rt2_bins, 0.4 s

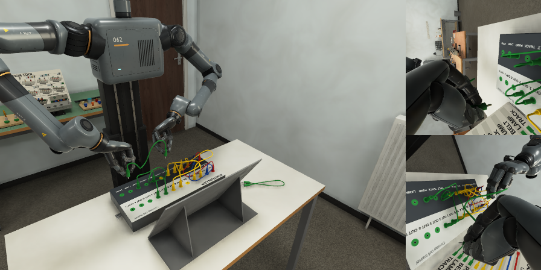R 394 -205 248, 34 15 -93, -42 91 -1, 0, tips 17 36 124, 24 49 124, 6 56 125, -14 42 56. L 336 -10 233, 69 -26 -67, 35 94 0, 4, tips 17 -34 124, 24 -55 124, 6 -56 125, -14 -43 57. Base. Camera 1104 -448 763, -68 57 -46, 63 77 2

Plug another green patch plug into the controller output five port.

0 123 128 73 128 128 128 255 128 128 128 128 128 128 128 128 128 128 128 128 128 128 128 128 128 128 255 128 128 128 128 128 128 128 128 128 128 128 128 128 128 128
